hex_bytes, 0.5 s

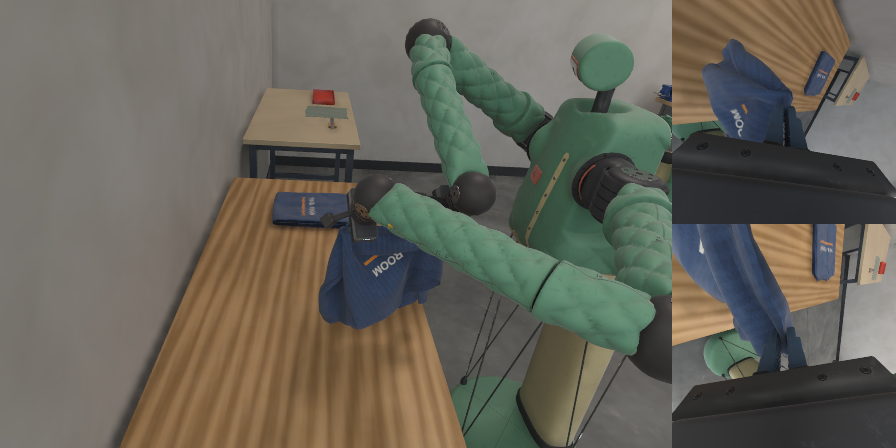R 267 512 983, -15 70 69, -15 -71 69, 10. L 69 512 940, -15 71 69, -15 -71 69, 4. Base. Camera 910, 3 47 88, 100 -6 0

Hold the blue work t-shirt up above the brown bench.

7FD81180C800800800F0F7FD81180C800800800F247E488B812
